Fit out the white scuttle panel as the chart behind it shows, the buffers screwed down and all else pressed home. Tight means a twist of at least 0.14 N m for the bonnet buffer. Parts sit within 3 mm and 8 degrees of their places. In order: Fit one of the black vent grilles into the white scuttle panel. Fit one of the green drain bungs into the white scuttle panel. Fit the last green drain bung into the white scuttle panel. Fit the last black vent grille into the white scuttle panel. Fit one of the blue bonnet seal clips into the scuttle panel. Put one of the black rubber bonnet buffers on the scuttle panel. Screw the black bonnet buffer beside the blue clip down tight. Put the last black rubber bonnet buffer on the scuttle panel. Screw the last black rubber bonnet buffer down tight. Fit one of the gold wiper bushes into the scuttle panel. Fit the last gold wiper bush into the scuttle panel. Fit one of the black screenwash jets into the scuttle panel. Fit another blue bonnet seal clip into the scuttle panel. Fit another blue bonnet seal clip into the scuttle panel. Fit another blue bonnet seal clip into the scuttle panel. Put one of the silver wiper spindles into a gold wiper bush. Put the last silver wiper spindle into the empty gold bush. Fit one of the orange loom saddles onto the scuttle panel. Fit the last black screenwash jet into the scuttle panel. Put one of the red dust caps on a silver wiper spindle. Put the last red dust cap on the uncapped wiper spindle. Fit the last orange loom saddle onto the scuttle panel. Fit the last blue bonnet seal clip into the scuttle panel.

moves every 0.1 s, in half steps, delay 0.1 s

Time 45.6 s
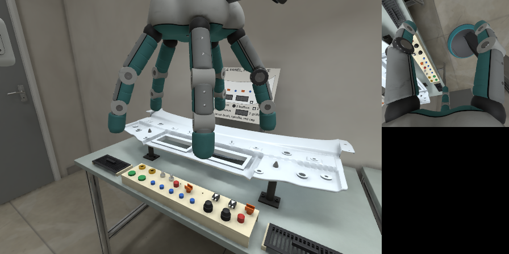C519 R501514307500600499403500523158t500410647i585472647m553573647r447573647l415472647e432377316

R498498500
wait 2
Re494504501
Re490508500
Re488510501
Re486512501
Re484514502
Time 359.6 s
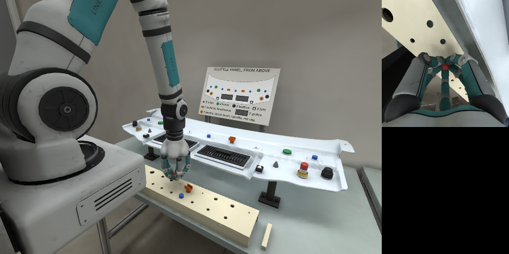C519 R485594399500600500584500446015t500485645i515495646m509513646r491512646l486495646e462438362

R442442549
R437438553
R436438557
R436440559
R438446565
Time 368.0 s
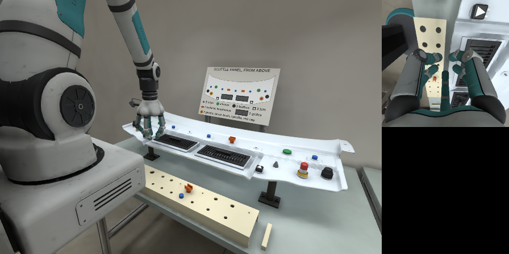C519 R464570424500600501598500519033t500476646i523493646m515520647r485520647l476493647e449433355

R565530422498466499500
R568538427500466498500
R570544433500466498500
R570546435500466498500
R568544440500468498500
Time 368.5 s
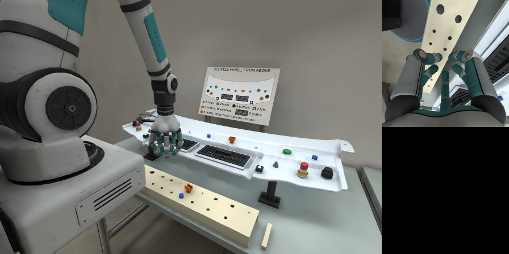C519 R482581404500600501587500550033t500476646i523493646m515520647r485520647l476493647e457433354

R561540446500472498500
R551534456500476498500
R539526466500482498500
R529518474501488498500
R518512483501492498500
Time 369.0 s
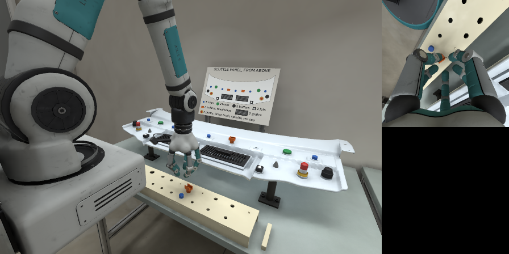C519 R496590392500600501573499568033t500476646i523493646m515520647r485520647l476493647e467437356

R512510491500494498500
R509508494
R507508496
R506508499
R504506499
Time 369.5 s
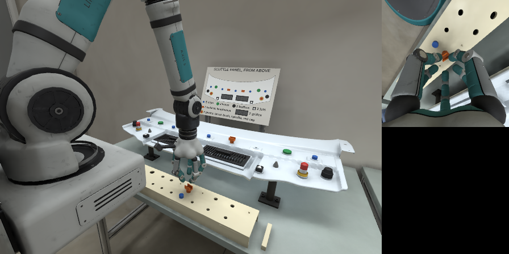C519 R499593390501600501571498571033t500476646i523493646m515520647r485520647l476493647e470438357

hold
hold
hold
R501510498500498500500
R501522498500496500500
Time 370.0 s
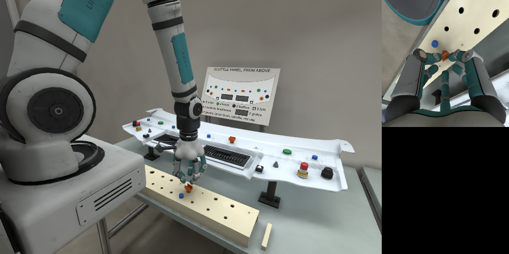C519 R499595390501600501570498571033t500476646i523493646m515520647r485520647l476493647e471439358

R501534498
R500538498
R500530498
R500518498
R500508498
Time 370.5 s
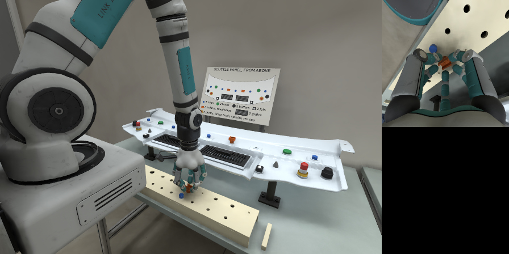C519 R499603390501600501570499572033t500476646i523493646m515520647r485520647l476493647e476444364

R499502496t500501500i499500500m499499500r501499500l502500500
R499498494t500504500i496501500m497496500r503496500l505501500
R497498495l505501500
R497498497t500504500i495502500m497496500r503496500l505502500
Rt500504500i495502500m497496500r503496500l506502500
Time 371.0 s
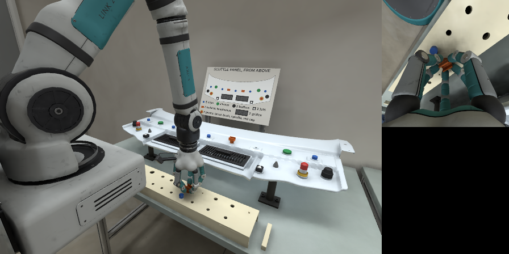C519 R499604389501600501570498572025t500480646i520493647m512517647r488517647l480494647e476444364

R499498496t500504501i500500499m497496500r503496500l501500500
Rt500504500i500500499m500500499r500500499
Rt500505500m500500499r500500499l500500498
Rt500502499i497501499m498497498r502497498l505502498
Rt500504497i492503496m494492496r506492496l510504495
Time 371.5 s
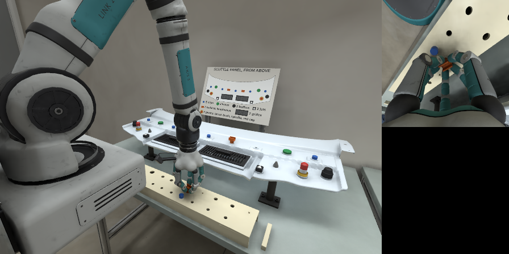C519 R499604389501600501570498572020t500485647i521493647m511516647r489516647l480494647e476444364

Rt500504497i490503496m493490496r507490496l511504496
Rt500505497i491503496m494492496r505492496
Rm497494497r503493497l509502496
Rm499494498r501495498l508499497
Ri492502496m500494498
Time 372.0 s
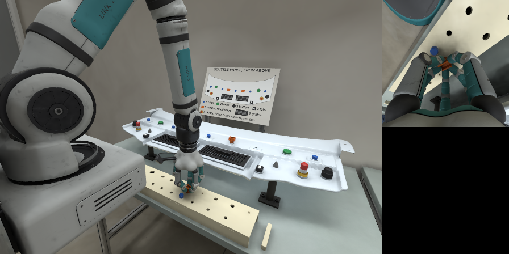C519 R499604389501600501570498572015t500483647i519494646m508513646r492513646l483496647e476444364

hold
R500498498t500509495i490502495m499492496r503494496l510499495
R500488498t500512494i485504493m496488494r505490494l515500493
R500472498t500513493i485504492m495488493r506489493l515500492
R499448502i485503492r505490494l515499492
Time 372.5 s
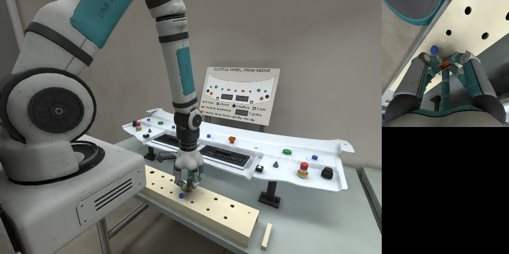C519 R499601389501600501570498572014t500483647i518496646m508512646r493512645l484496646e475442362

R499428511500498500500t500513493m496490494r504491495
R499416527500496500500
R498410544498494500500i487500493r503491495
R500412558499492502500
R498420568499492502500
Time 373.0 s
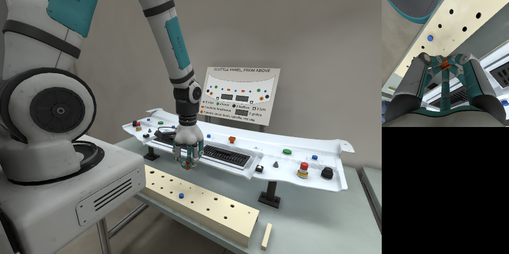C519 R498578399501600501566499575014t500483647i517496645m508512646r492511645l484496646e461433351

R499436581499494502500
R500450591499494502500t500514492i486499493m497490495r503492496l515498493
R501466597497492503500
R500478601497492503500
R501484603499494502500
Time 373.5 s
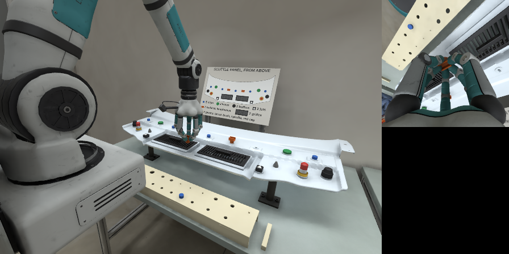C519 R498566424499600498561503579014t500483647i517496645m508511646r492511645l484495646e461436359

R501484603499494502500i486499493m497491495r502493496
R500486601499494502500
R502486598499494502500
R501488588500494502500
R501490572500494502500t500515492i485498493m498492496r501493497l516497492
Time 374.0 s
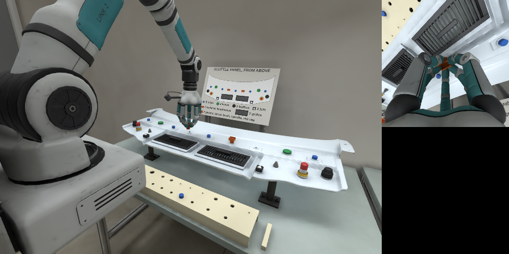C519 R499563452497600495556506582014t500483647i517496645m508511646r492511645l484495646e464447376

R501492555
R502494541500498500500
R502496524500498500500
R501498514
R502500510
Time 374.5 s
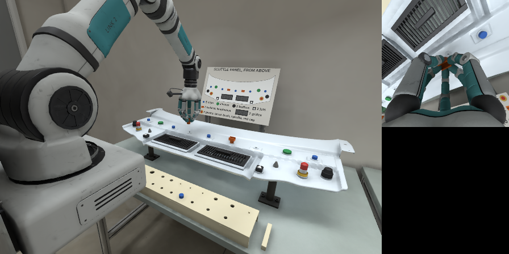C519 R499562463497600494554507584014t500482647i517496645m508511646r492511645l484495646e465453383

R504504507
R505506505t500515491i485497493m499492496r501494497l516498492
R504506501
hold
hold
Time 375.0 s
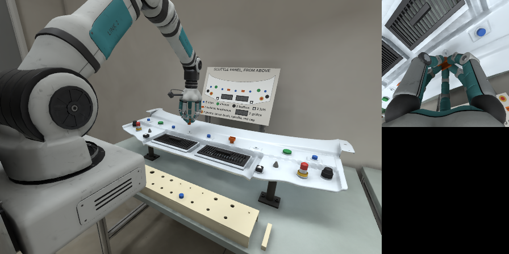C519 R500563465497600494554507584014t500482647i517495645m509511646r492511645l484495646e466455384

hold
R501506498502498500500
R501516498501498498500r500494498
R501524498503500495500
R500530498502500493500
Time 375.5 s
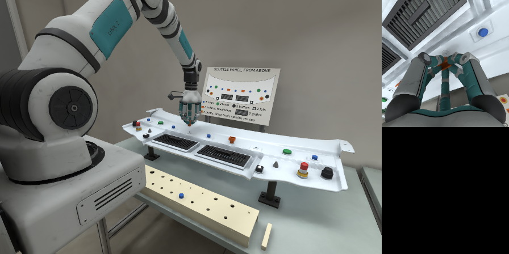C519 R500567465499600496554504584014t500482647i517495645m509511646r492511646l484495646e466455385

R501526496
R501516496
R501510498502500500500
R501508498
R501508496
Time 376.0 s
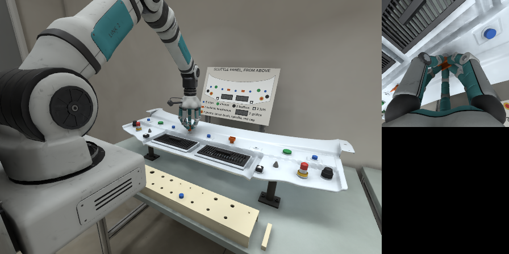C519 R500572465501600496554503584014t500482647i517495645m509511646r492511646l484495646e466457386

R501508496m500492497r499494498
hold
R500500498
hold
hold
R501504498
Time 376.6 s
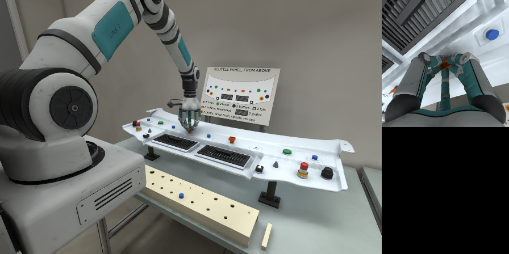C519 R500573465501600496554503584015t500482647i517495645m509511646r492511646l484495646e466457387

R501512496
R501514496
R501518496
hold
Rt500511494i488503494m492490492r507490492l514504492
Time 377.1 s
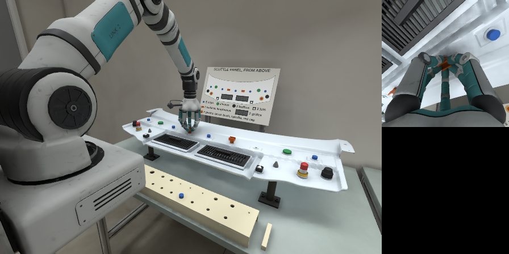C519 R500574465501600497554502584014t500482647i517495645m509511646r492511646l484495646e467458387

R499510496t500508497i493502497m495494496r504494496l509502496
R499502496t500507497i495501498m497496497r503496497l507502497
R501498496
R501494496i494500498m497494497r503494497l508501496
hold
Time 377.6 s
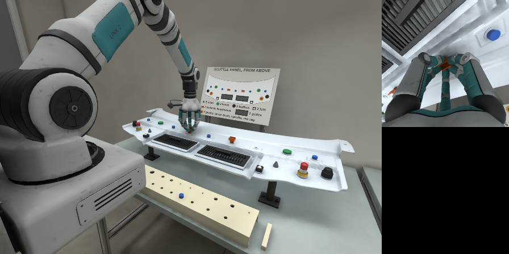C519 R500574465501600496554503584015t500482647i517496645m508512646r493512646l484496646e467458387

Rt500508496i492500496m496493495r503493496l510501495
Rt500509496i491501496m495492495r504492495l511501495
Rt500510495i490501495m494491494r505491494l512502494
Rt500508496i492501496m496493495r504493495l509501495
Rt500503499i497500499m499498499r501498499l503500499
Rt500499500i501500500m501500500r499500500l499500500
Rm501501500r499501500l499499500
R500496498t500499500i501499500l499499500
Rt500499500i501499500m501501500r499501500l499499500
Rt500497499i503498500m502502500r498502500l497498500
Rt500494499i506497500m505506500r495506500l493496499
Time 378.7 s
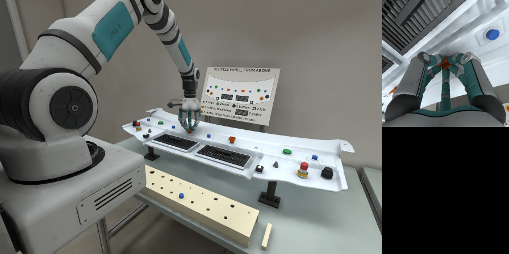C519 R500574465501600496554503584020t500480647i520496646m509514646r491514646l482496646e466457387

Ri506496500r495506500l492496499
Rt500497500i504497501m504505501r496505501l496497501
R501496498r497502501l499499501
R501486496i499500501r498501501
R500474494t500502500i499500500m500499500r500499500
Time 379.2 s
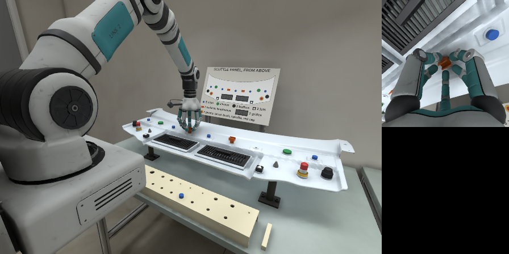C519 R500573465501600496554503584033t500475647i525492647m514520647r486520646l476492647e466457386

R498466482t500504500i496501500m499497500r501498500l504501500
R496464466t500503499i496501499m498496499r502497499l504501499
R492474442t500506497i491503496m494492496r505492496l509503496
R490490420502500501500t500501500i498500500m499500500r501499500l501500500
R486500402t500502499i497501499m498498499r502498499l503501499
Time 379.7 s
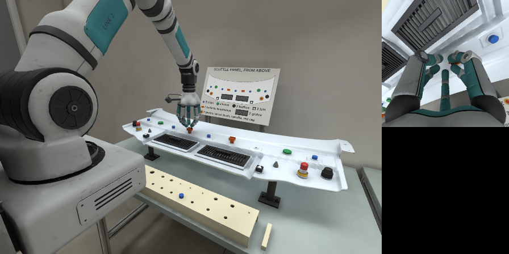C519 R498566453501600497554502584021t500480645i518494645m510514645r489514644l482494645e464447376

R484502395t500505498i494502497m496495497r504495497l506502497
R483502391500500500500t500499501i501500501m501501501r499501501l499500501
R485504390502500500500i503499502m503504502r497503502l496499502
R486508392m504505503
R486512392500500502500
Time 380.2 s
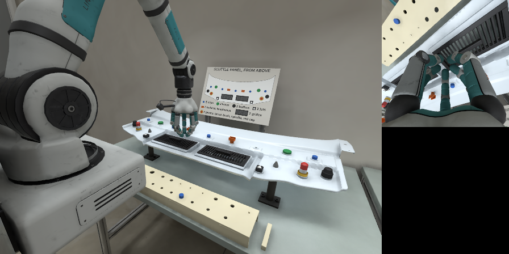C519 R493568424501600499554500584025t500479647i519494646m512516646r488516646l481494646e459436358

R489522396
R493534399500500500500
R496546402
R500554409
R501558419
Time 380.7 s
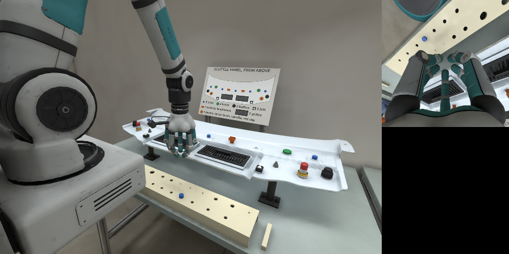C519 R491579397500600500554500584026t500479647i520494646m512517647r487517646l480494646e458432350

R501556430
R503546444500500500500
R503536456
R503526470
R502518483
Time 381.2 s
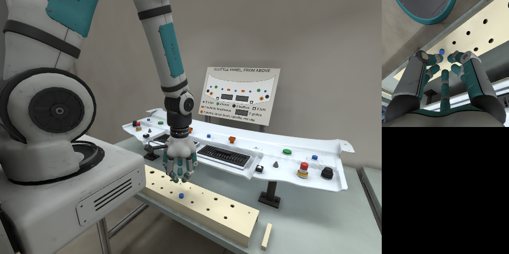C519 R492591383500600500554500584026t500479647i520494646m512517647r487517646l480494646e465435352

R503512489
R504510493
R503510497
R504508499
hold
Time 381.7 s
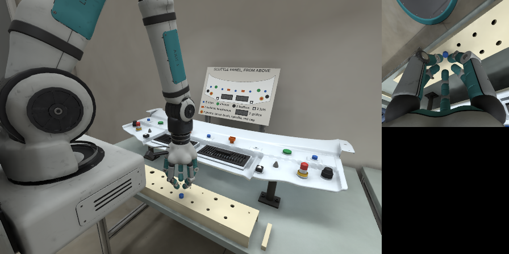C519 R493594382500600500554500584026t500479647i520494646m512517647r487517646l480494646e468437355

hold
hold
R500506498
R500516498
R502530500
R502538500
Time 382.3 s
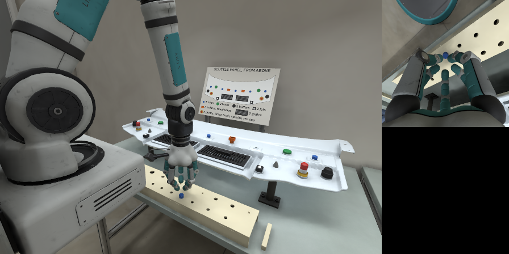C519 R493597382500600500554500584026t500479647i520494646m512517647r487517646l480494646e471439358

R500536498
R500530498
R500522498
R500512498
R500504498
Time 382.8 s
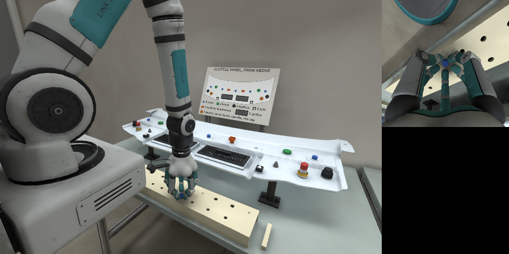C519 R493606382500600500554500584026t500479647i520494646m512517647r487517646l480494646e476444364

hold
hold
Rt500502500i499500500m499499500r501500500l501500500
Rt500505500i496501500m497496500r503497500l504501500
Rt500505500
Rt500505500i496502500m497496500r503497500l504501500
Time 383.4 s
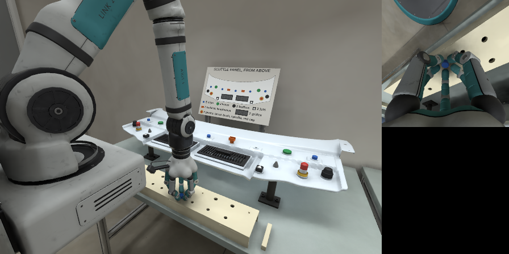C519 R493606382500600500554500584020t500483647i517494646m511515647r489515646l482494646e476444364

Rt500505500i496502500m497496500r503496500l504501500
Rt500505500i496502500m497496500l504501500
Rt500500499i495501500m500499499r502496500l505501500
Rt500500499i499500500m500500499r499500500l505502500
Rt500505497i496501497m496494496r503496497l504501497
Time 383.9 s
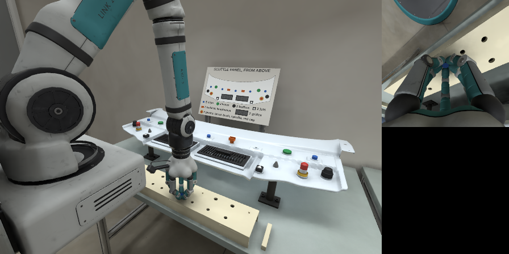C519 R493606382500600500554500584015t500485647i514496648m509513647r491513647l486495648e476444364

Rt500510496i490503494m492490494r506491494l509503494
Rt500512495i486504492m490487492r509488492l512504492
Rt500509496i489503494m493490494r507491494l510503494
hold
Rt500509495i490503494m493490494r507491494
Rl510504494
hold
Ri489504494m492489493r507490494l511504494
R501498498t500510495i489504493m492488492r507489493l512503493
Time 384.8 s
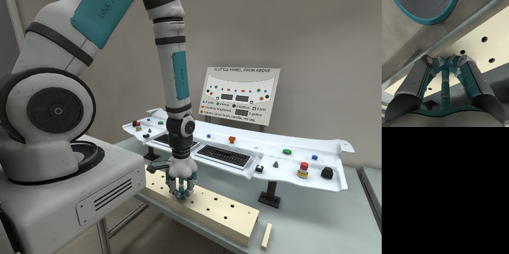C519 R493606382500600500554500584012t500487647i513496646m508512647r492512646l487496646e476444364

R501488498i488504493r508489493
R500474498l512504493
R502450500t500511494r508489492
R509432502m492487492l512504492
R526426506m491487492l513504492
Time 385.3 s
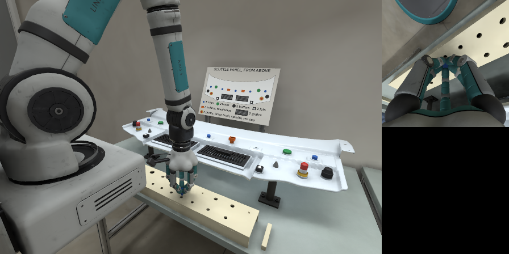C519 R494596383500600500554500584012t500487647i513496646m508512647r492512646l487496646e470438356

R547426513t500512493i486504491m490486490r509487491l514505491
R563424519
R569422522
R573426527m491486491
R576434531
